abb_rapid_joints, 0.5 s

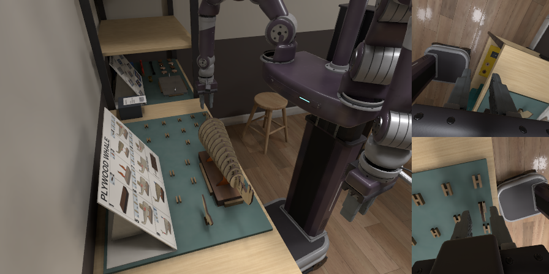R joints 46 34 48 96 4 3 50, 267 -404 93, 0 0 -100, -98 18 0, 32. L joints 43 14 36 110 2 20 -135, 287 398 230, 1 -1 -100, 100 0 1, 32. Torso joints 862. Base. Camera 743 583 708, -35 -73 -59, -90 44 -1
T_ROB_R: MoveAbsJ [46.3,33.9,47.8,95.8,3.5,2.6,50.3], vmax, fine, tool0;
T_ROB_R: g_MoveTo 31.6;
T_ROB_L: MoveAbsJ [43.3,13.8,36.2,109.8,1.7,20.3,-134.9], vmax, fine, tool0;
T_ROB_L: g_MoveTo 31.7;
Set_torso [861.8];
Set_base [0.0,0.0,0.0];

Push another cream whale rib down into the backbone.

T_ROB_R: MoveAbsJ [46.8,33.6,50.2,93.5,5.7,2.3,47.8], vmax, fine, tool0;
T_ROB_L: MoveAbsJ [43.3,13.8,36.2,109.8,1.5,20.3,-134.7], vmax, fine, tool0;
Set_base [0.1,0.1,0.0];
